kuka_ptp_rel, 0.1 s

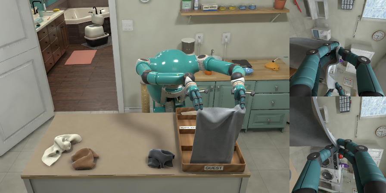R joints 122 30 -67 54 28 -58 67, 834 -21 1166, 97 -2 -25, 25 -4 97, 0, tips 0 -7 146, 12 6 147, -12 3 146. L joints 114 54 -63 57 -116 32 27, 862 195 1166, 94 -25 -25, 25 -3 97, 0, tips 0 6 143, 12 -6 145, -12 -6 145. Torso joints 396. Base. Camera 1946 -389 1878, -87 8 -48, 10 99 -3

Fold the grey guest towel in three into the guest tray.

R: PTP_REL {A1 -0.26, A2 0.57, A3 0.44, A4 1.89, A5 1.24, A6 -1.87, A7 -0.23}
L: PTP_REL {A1 -0.18, A2 1.11, A3 -0.04, A4 2.09, A5 0.25, A6 1.82, A7 0.86}
